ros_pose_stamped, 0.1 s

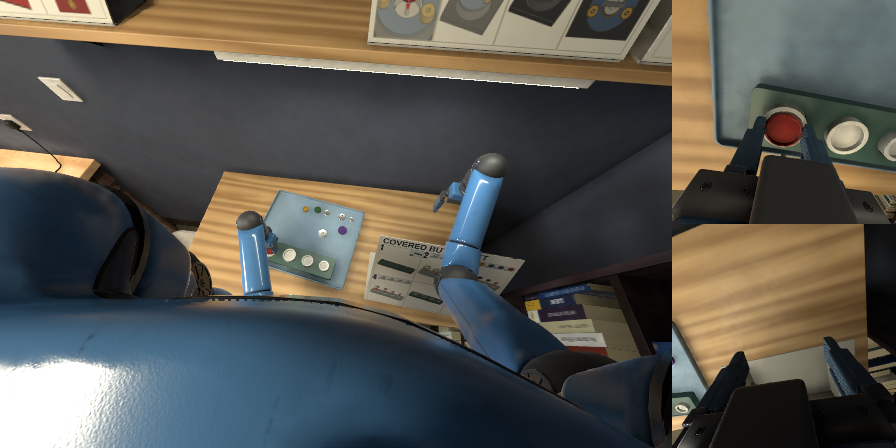R 575 -277 211, 0 0 -100, 0 -100 0, 94. L 333 350 55, 0 0 -100, -5 -100 0, 45. Base. Camera 91 16 892, 44 11 -89, 25 -97 0
right_pose: {position: {x: 0.5747, y: -0.2770, z: 0.2112}, orientation: {x: 1.000, y: 0.000, z: 0.000, w: 0.000}}
right_gripper: {position: 0.0940}
left_pose: {position: {x: 0.3326, y: 0.3499, z: 0.0550}, orientation: {x: -1.000, y: 0.026, z: -0.002, w: 0.002}}
left_gripper: {position: 0.0452}
base: {forward: 0.0000, left: 0.0000, turn_left: 0.000}

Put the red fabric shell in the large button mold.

right_pose: {position: {x: 0.5748, y: -0.2771, z: 0.2112}, orientation: {x: 1.000, y: 0.000, z: 0.000, w: 0.000}}
left_pose: {position: {x: 0.3327, y: 0.3499, z: 0.0532}, orientation: {x: -1.000, y: 0.026, z: -0.002, w: 0.001}}
left_gripper: {position: 0.0393}
base: {forward: -0.0001, left: 0.0000, turn_left: 0.000}
